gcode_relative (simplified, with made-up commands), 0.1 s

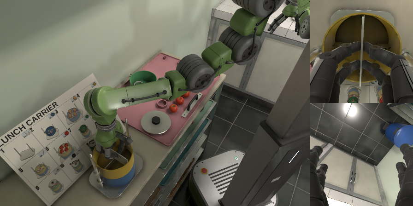R 409 -397 201, 0 0 -100, 42 91 0, 126, tips 18 -74 147, 18 74 147, -18 74 147, -18 -74 147. L 37 678 146, 0 0 -100, -57 82 0, 0, tips 18 7 146, 18 -6 147, -18 -6 146, -18 7 146. Base. Camera -436 709 859, 65 -26 -72, -37 -93 0

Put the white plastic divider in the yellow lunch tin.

T2 G91 G1 X-0.6 Y0.2 Z-1.9
